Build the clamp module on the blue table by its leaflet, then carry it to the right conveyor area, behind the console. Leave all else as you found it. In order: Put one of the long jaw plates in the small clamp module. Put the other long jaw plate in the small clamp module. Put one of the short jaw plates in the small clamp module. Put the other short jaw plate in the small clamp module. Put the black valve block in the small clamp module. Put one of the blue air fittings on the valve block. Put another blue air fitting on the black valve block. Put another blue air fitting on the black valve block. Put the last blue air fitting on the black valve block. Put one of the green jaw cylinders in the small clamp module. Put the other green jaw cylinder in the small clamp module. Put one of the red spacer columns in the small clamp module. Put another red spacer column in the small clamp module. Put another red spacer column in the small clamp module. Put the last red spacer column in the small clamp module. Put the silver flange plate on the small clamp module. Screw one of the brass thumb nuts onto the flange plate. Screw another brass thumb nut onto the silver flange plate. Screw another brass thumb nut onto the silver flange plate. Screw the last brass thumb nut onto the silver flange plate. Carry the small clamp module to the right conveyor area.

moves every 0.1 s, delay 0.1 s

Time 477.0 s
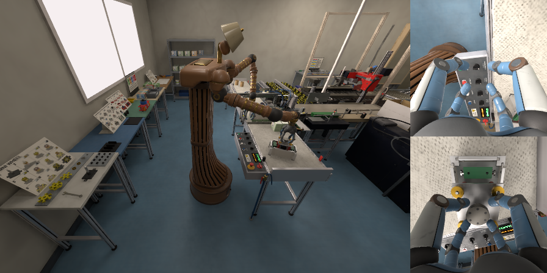C536 R705735567500600500409500459065t500459679i544500680m500544680r457500679e624633506 L634730675500600500579500562066t500542679i543500679m500457679r457500679e627573733

R494468501m500498499e502483495
R488460504e501476490
R475458510e498477485
R461460517e497481485
R452467521i499500499e496483486
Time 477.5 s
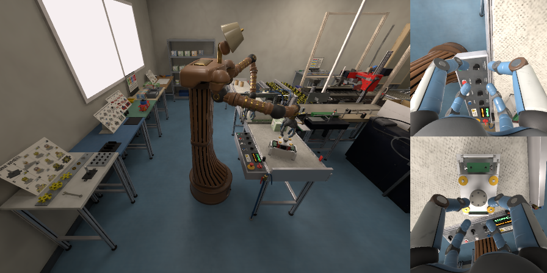C536 R697716570501600500409501459063t500459679i543500679m500541679r458500679e623621497 L634730675500600500579500562066t500542679i543500679m500457679r457500679e627572733

R448475522e497487490
R451480521e498492494
R458483519e499493497
R468488514501500502500e500495499
R477491510e501496501
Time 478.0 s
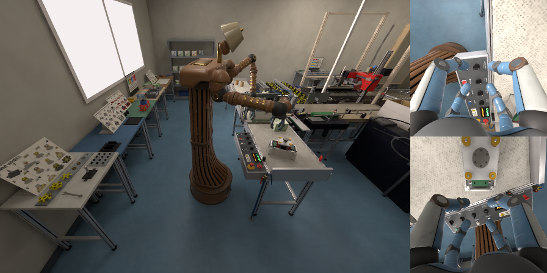C536 R672703582502600500409501459063t500459679i542500678m500541679r458500679e621614492 L634730675500600500579500562066t500542679i543500679m500457679r457500679e627573733

R486495505
hold
R498499499
hold
hold
